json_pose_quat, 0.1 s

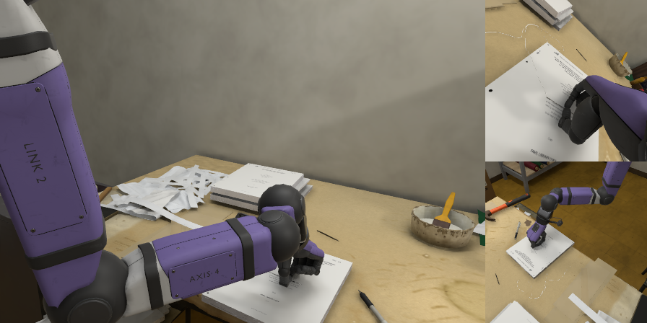R 410 -168 10, -7 1 -100, 99 -12 -7, 0, tips 17 40 103, 20 53 102, 7 33 76, -8 29 68, -17 31 61. Camera -202 -356 467, 85 43 -30, 47 -88 5
{"arm": {"position": [0.410, -0.168, 0.010], "rotation": [0.028, -0.747, -0.663, 0.024], "gripper": 0.000, "thumb": [0.017, 0.040, 0.103], "index": [0.020, 0.053, 0.102], "middle": [0.007, 0.033, 0.076], "ring": [-0.008, 0.029, 0.068], "little": [-0.017, 0.031, 0.061]}}

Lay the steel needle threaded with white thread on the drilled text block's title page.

{"arm": {"position": [0.410, -0.168, 0.009], "rotation": [0.028, -0.747, -0.664, 0.024], "gripper": 0.007, "thumb": [0.018, 0.027, 0.105], "index": [0.019, 0.066, 0.106], "middle": [0.006, 0.036, 0.085], "ring": [-0.008, 0.030, 0.072], "little": [-0.018, 0.032, 0.070]}}
